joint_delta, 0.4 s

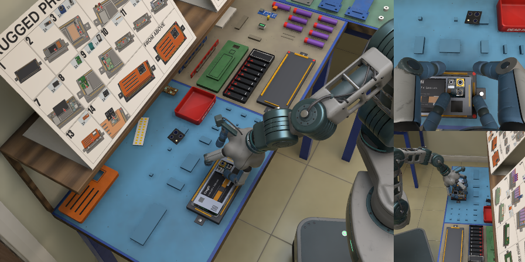R joints 76 -110 5 121 31 31 170, 502 -77 54, 49 -21 -85, -83 -41 -38, 73, tips 0 -44 158, 44 0 158, 0 48 158, -37 0 156. Torso joints 462. Base. Camera 434 551 1061, 12 -58 -81, -99 -10 -8

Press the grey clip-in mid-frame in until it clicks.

R480501491476519535487535t500477500i524500500m500520500r449500498 B500500500
